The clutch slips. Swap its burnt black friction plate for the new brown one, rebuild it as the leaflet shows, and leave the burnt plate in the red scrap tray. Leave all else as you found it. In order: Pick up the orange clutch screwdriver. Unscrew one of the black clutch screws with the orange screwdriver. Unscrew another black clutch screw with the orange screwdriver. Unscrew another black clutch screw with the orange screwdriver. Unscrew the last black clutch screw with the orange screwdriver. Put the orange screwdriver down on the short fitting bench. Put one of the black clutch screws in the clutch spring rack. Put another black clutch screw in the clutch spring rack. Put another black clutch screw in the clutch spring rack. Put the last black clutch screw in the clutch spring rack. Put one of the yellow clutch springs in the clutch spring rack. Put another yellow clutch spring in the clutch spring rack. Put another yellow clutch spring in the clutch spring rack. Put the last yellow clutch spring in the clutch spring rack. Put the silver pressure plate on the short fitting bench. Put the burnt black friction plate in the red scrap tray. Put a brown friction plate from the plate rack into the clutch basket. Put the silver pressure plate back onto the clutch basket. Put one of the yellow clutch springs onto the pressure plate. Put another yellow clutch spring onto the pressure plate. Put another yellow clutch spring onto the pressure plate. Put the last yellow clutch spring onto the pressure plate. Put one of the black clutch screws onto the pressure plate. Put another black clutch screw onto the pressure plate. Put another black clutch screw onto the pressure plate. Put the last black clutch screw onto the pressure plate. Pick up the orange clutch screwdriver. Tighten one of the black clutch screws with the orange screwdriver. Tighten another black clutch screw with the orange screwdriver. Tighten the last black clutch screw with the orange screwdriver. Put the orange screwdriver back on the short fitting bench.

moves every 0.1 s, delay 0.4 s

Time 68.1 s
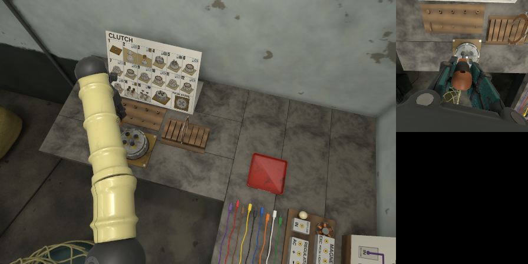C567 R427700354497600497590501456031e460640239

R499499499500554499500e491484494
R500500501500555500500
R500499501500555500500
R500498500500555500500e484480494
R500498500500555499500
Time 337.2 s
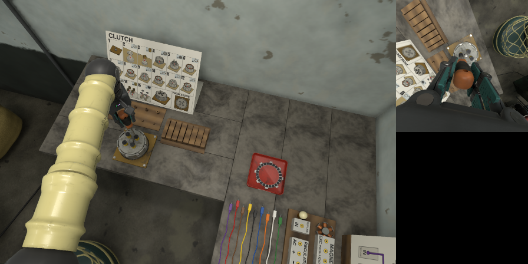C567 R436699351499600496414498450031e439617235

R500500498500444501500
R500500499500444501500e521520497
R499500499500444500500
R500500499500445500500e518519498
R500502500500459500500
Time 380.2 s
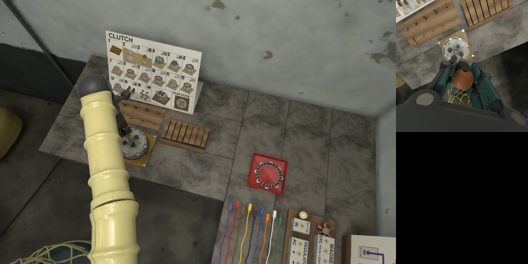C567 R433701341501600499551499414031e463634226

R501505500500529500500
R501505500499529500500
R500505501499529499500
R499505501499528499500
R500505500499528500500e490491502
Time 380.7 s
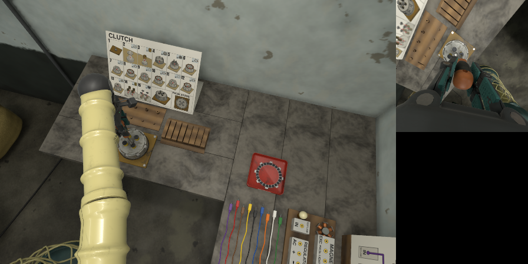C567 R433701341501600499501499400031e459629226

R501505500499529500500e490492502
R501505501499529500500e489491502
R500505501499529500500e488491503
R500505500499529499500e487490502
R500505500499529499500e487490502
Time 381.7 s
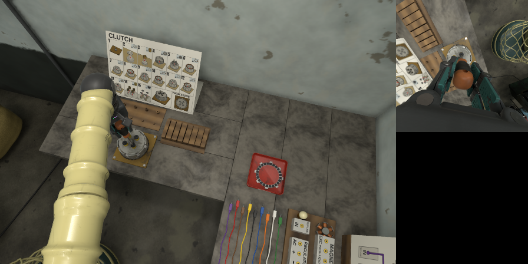C567 R433701342499600498417498444031e447618226

hold
hold
R498502500500503499500
R498504500500506498500
R497504501500507499500
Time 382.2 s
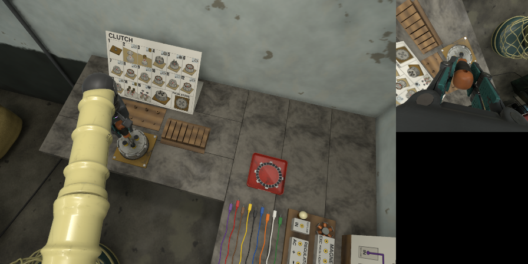C567 R434701342498600498415497448031e446617226

R499504501499507500500e498500503
R500504501499507500500e499501502
R500504500500508500500
R500504500500508500500
R500504500500508500500
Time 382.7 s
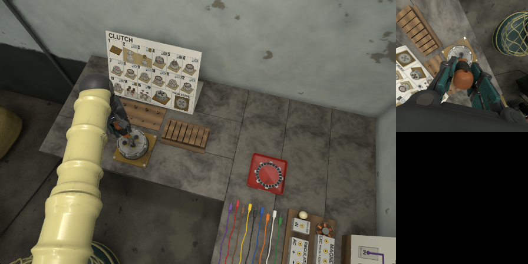C567 R433701342500600499411499454031e444616226

R500505500500508500500
R500505500500508500500
R500505501500506500500
R500505501500505500500
R500505500500505500500
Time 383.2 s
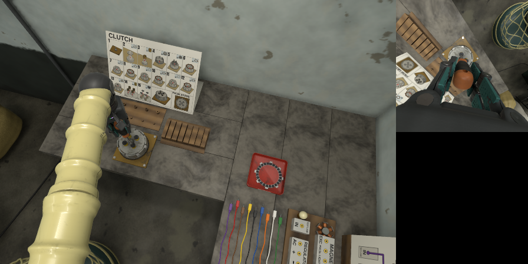C567 R433701342500600498406499466031e443615226

hold
R500505500500504500500
R501505500500504501500
R501505500500504500500
R500505500500505500500
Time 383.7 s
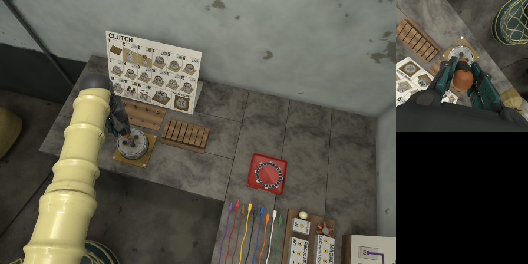C567 R433701342500600499404499473031e441614227

R500500501500500500500
hold
hold
hold
hold
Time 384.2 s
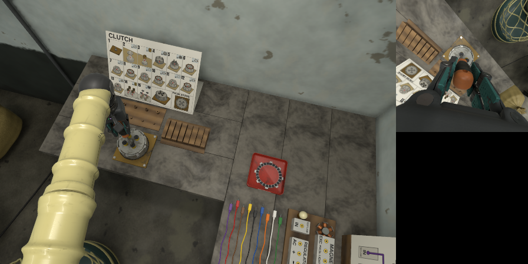C567 R433701342499600499403499477031e441613226

hold
R500501500500499500500
R500501500500496500500
R500499500
R500496501
R500494501
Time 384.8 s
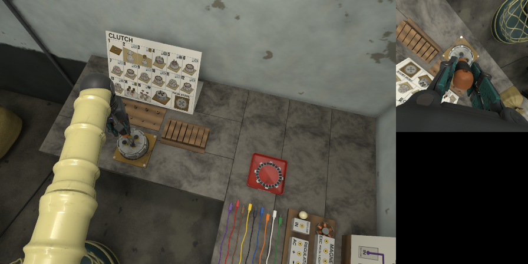C567 R433701342499600499403499475031e441614226

R499495500
hold
hold
R497497506499477500500
R493496511499454500500
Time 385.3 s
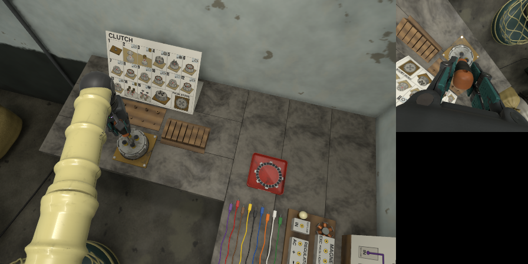C567 R433700342499600499404498472031e441614226

R492498513500446500500e519522512
R492500512500446500500e519523512
R492499512500446500500e516522513
R492500513500446500500e514520513
R492500512500446501500e512519512
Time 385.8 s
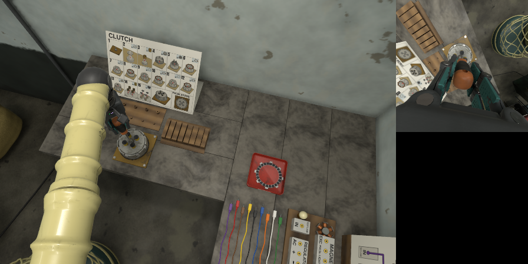C567 R431698344500600497419498441031e444617229

R493499511500446501500e511519511
R496500506500446500500e513519507
R498500501500446500500e515518502
R499500498500446500500
R500501498500450500500
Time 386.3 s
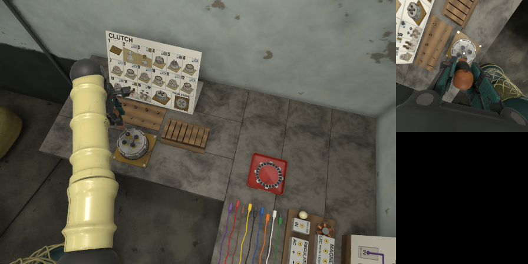C567 R427698351502600498506498400031e452628235

R500501500500468500500e510512501
hold
R500500500
hold
hold
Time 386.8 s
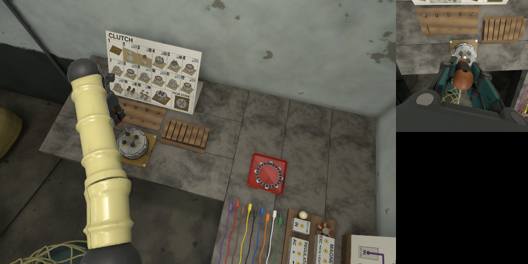C567 R427698352503600500587498452031e459637237

hold
hold
R499500501499500500500
R499503501
R499507501
hold
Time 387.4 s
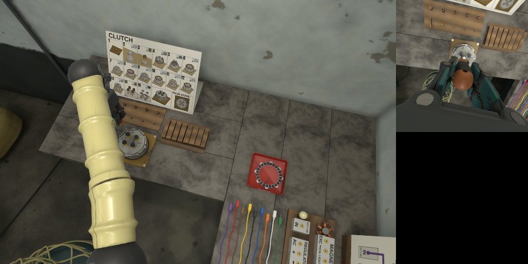C567 R427699352503600501592498460031e461639237

R500503500500500500500
hold
hold
hold
hold
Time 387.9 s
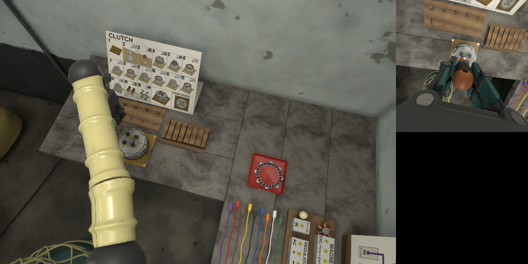C567 R426700353503600500592498460031e460639238

R500504501500523500500
R499504502499546500500e488488502
R498504502499555500500e485485502
R498504502500556499500e484483501
R500504501500555500500e484483500
R501504502500556500500e483483501
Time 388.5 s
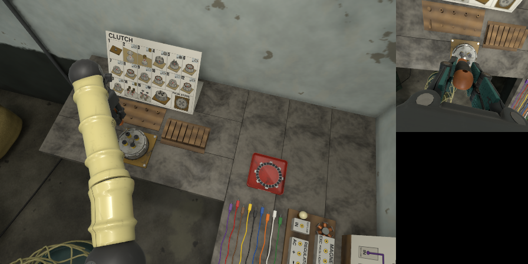C567 R426700353502600500586498449031e459638238

R501503502500557500500e482483501
R500503502500558499500
R501503501500558499500
R502503501500559499500e478481500
R502503500500559499500
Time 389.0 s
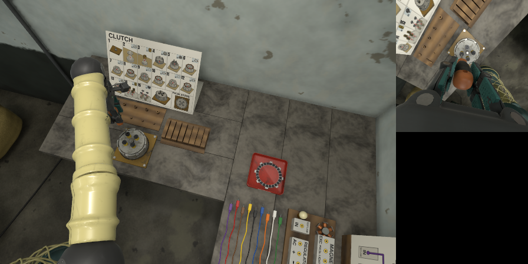C567 R426700354500600498501498400031e451629238

R502504500500559499500
R501504499499558499500e471480501
R501504499499559499500e469481502
R501504499499559499500e465481503
R501504498499559499500e462482504
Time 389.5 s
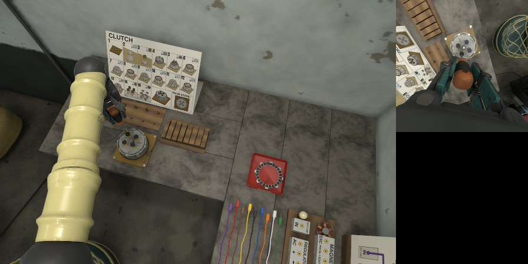C567 R427700354497600499412497453031e440619238

R500504498499559499500e459483505
R500503498499558499500e456484507
R499503498499559499500
R498503498499558499500
R498503498499559499500e451492513
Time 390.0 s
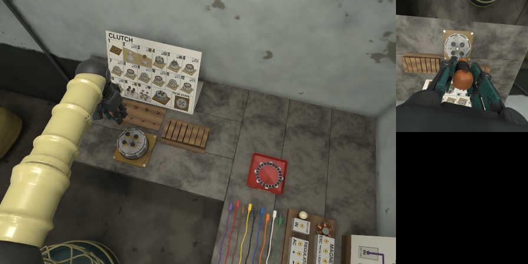C567 R428700354497600501412497547031e423609238

R498503498498558499500
R499500499499541500500
R500495498499517499500
R501494499499487499500
R501496501500460500500e535502490
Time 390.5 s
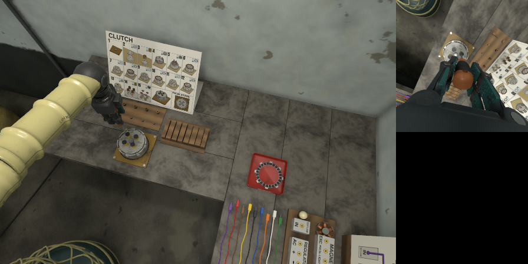C567 R427700353499600503512497599031e399602242

R501499502500446501500e548506489
R502500502500443501500
R500500501500442501500
R498499501500443501500e544513493
R499500501500443500500
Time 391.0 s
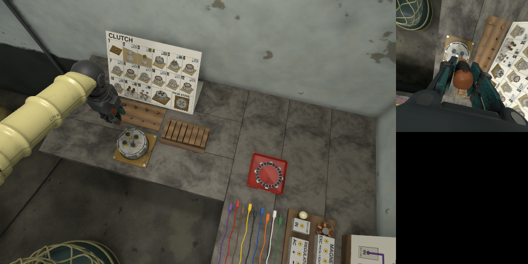C567 R427699352501600502519498598031e396601242

R500500501500442500500e540517496
R499500501500442500500
R499500501500442501500
R498500500500442501500e533521500
R498500500500442500500
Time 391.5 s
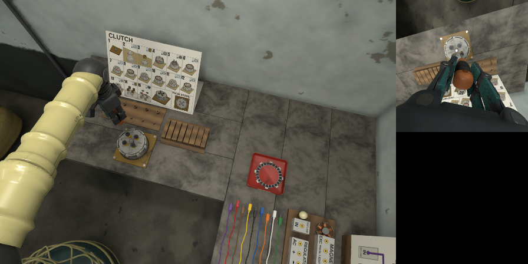C567 R427699353498600501423498564031e420607238

R499500499500443500500
R498500500500443500500e526521502
R498500500500442500500
R500500499499442500500
R500499498500443500500e521520501
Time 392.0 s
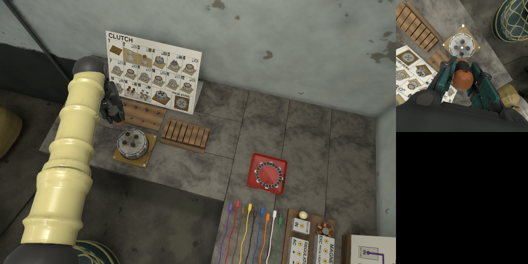C567 R427699354499600498408498460031e438618237

R499499499500443501500
R500500499500444501500
R499500499500445500500e516518501
R499500498500445500500
R500500499500445500500
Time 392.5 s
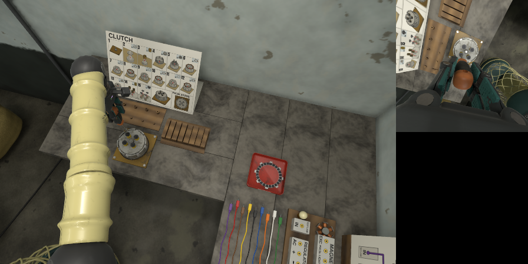C567 R426699353501600498491498400031e450628237

R500502500500456500500e512515502
R499507501500477500500
R499507501
R499506500499499500500
hold
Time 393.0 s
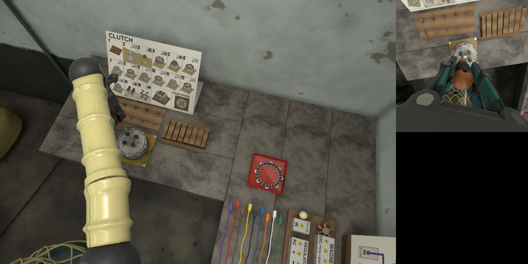C567 R427699353502600499582498442031e459637237

hold
hold
R500502500
R500499500
R500498500
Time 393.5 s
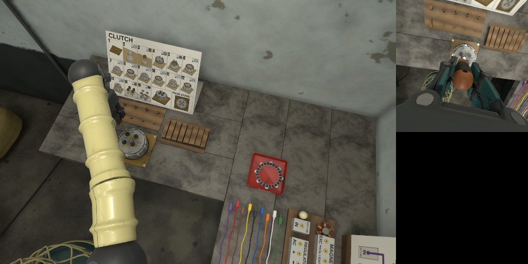C567 R426700353503600500592498461031e461640238

R499499499
R499502500
R499505501
R499505501
hold
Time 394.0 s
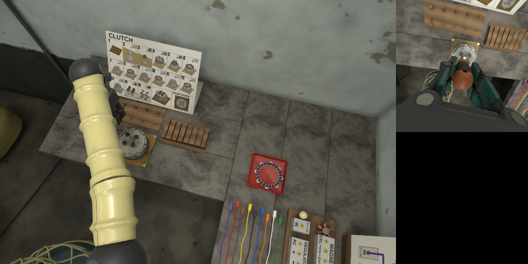C567 R426699353502600499592498461031e460640238

hold
hold
R500503501499523500500
R499503502499546500500e488487502
R499503502500555499500
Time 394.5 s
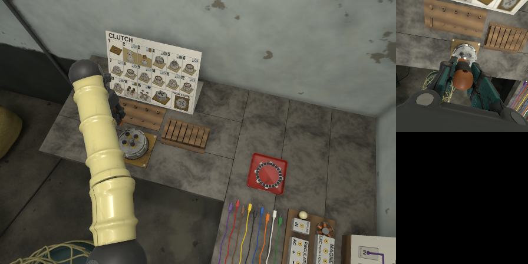C567 R426700353502600500592498461031e461640238

R499503502500556499500e485484501
R500503501500557499500
R500504501500556499500
R500504501500557499500e482482500
R501504502499558499500e482484501
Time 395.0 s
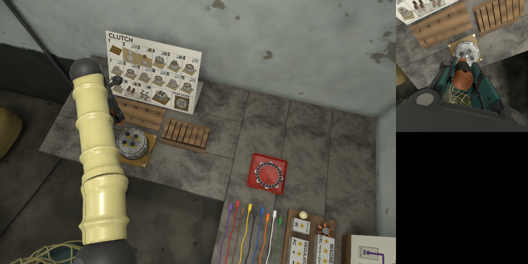C567 R426700353501600498550498414031e456635238

R502504502499559500500
R502504501500559500500
R501504500500559499500e475480499
R501504500499559499500e473480500
R502504500499559499500e471480502
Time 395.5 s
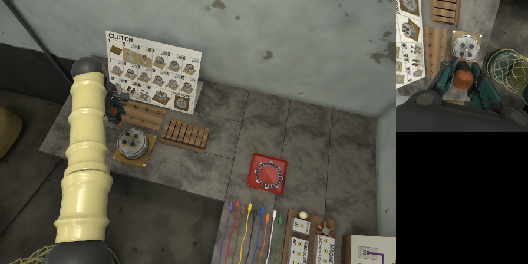C567 R426700354499600498449498414031e447626238

R502504499499559499500e468480502
R501504498499559499500e465481503
R501504498499559499500e462481504
R500504499499558499500e459482506
R500504499499559499500e456484508
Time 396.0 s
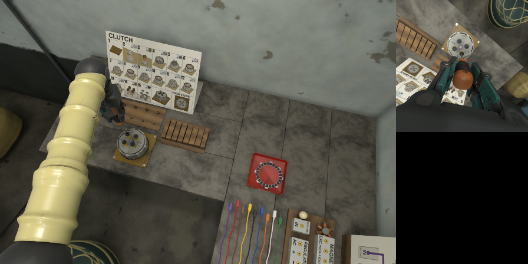C567 R427700354497600500400497505031e435615238

R499504499499559499500e454486510
R499504498499560499500e452488511
R499504498499559499500e450492513
R499504499499558499500e450496515
R500501499499542499500
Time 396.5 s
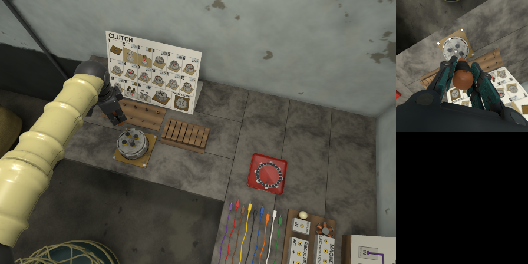C567 R427700353498600502458497591031e415606239

R500496498499518499500
R501495498499488499500
R501496501500460500500
R502498502500446501500
R502499502500443501500e549509490
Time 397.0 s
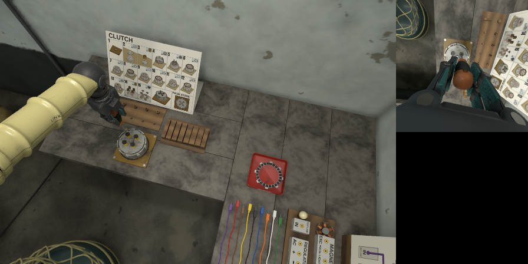C567 R427700353500600502546498589031e393601243

R500499501500442500500
R499499501500442500500
R499500501500442501500e543516495
R499500501500443501500
R500500500500442500500e538519498
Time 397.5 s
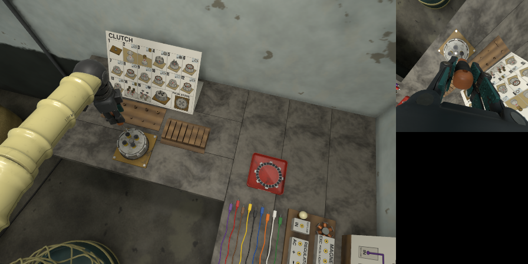C567 R428699353499600501467498594031e407603240

R498499501500442500500
R498500501500442500500
R498500500500442501500e529521501
R498500499500442501500
R499500499500442500500e526521501
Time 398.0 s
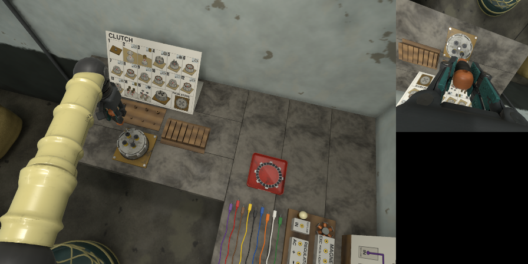C567 R427699353498600500403498525031e429612237

R498500499500442500500
R498501499500442500500
R499500499500443500500e520520502
R499499499500445500500
R499500498500445500500
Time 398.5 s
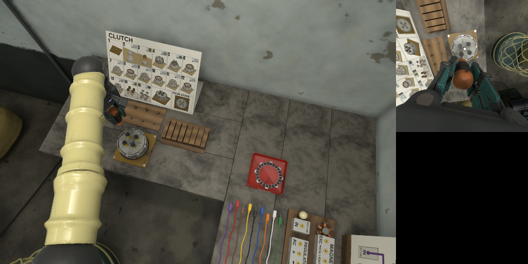C567 R427699353500600498442498419031e444622237

R499500498500445500500e517519501
R499500499499444500500
R500501499499445501500
R500502500500456501500e512515501
R499506501500476500500
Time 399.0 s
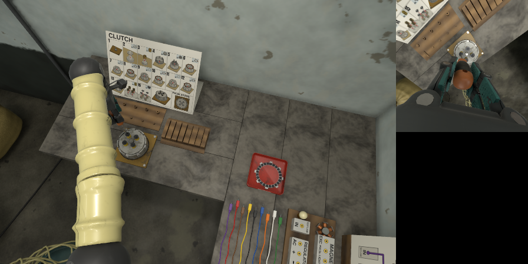C567 R426699353502600499542498409031e454632237

R499507501
R499505501
R499504500
hold
hold
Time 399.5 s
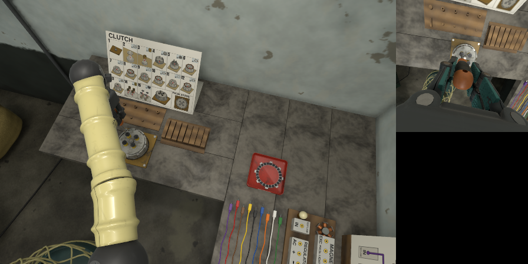C567 R426700353502600500592498461031e461640238

R500504501499524500500
R500504501499547500500e489488502
R499504502499555500500e487486502
R499504502499556499500e485484502
R499504502500557500500e483483501
R500504501500556500500e483483500
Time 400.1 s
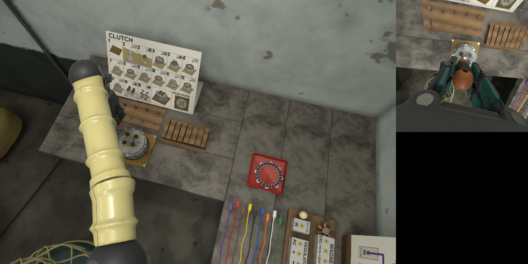C567 R426700353502600500586498449031e460639238

R501503501499557500500e482482500
R501503501499559500500
R501503501499560499500e478481501
R501503501499560499500
R502503501499560499500
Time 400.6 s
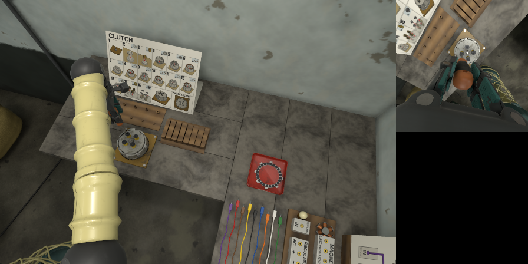C567 R426700354500600498501498400031e452631238

R502503500499560499500e474480501
R502503499499559499500
R502503499499559500500
R502503498499560500500
R501503498499560499500e463480503
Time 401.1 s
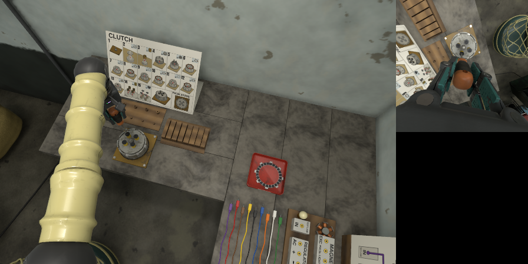C567 R426701354497600499412497453031e440620238

R500503498499559499500
R500503498498559499500
R499503498498560499500e455486509
R499503498499559499500
R499503498499559499500
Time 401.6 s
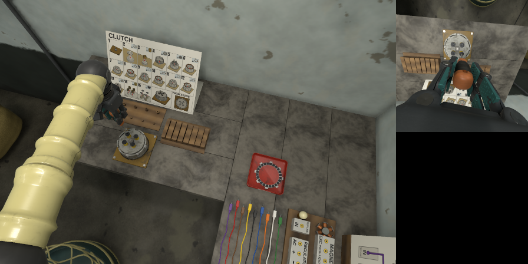C567 R427701354497600502417496556031e425609237

R499503499498559499500
R499499499498543499500e462497511
R500495498
R502494498500488500500
R502495500500461501500
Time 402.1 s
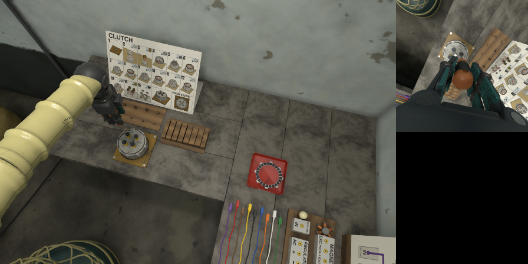C567 R427701353498600503500497600031e402602241

R501498502500446500500e545507490
R501500503500443500500
R500500502500442501500
R499499500500442501500e545514493
R499501500500442500500
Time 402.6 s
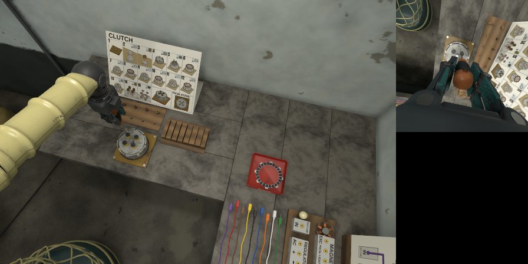C567 R427699352500600502520498598031e399601241

R500500501500442500500
R499500501500442501500e537520499
R498499501500443501500
R498500500500443500500e531521500
R497500500500442500500
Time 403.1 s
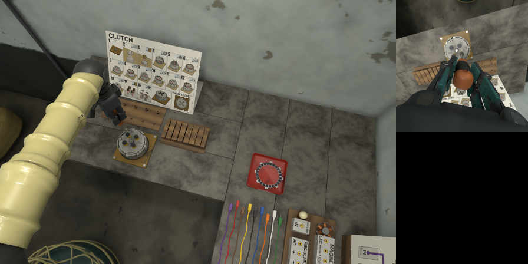C567 R427699353498600501423498563031e422608237

R498500500500442500500
R499500500500442501500e524520502
R499500499500442501500
R499500499500443500500e522520502
R498500499500443500500
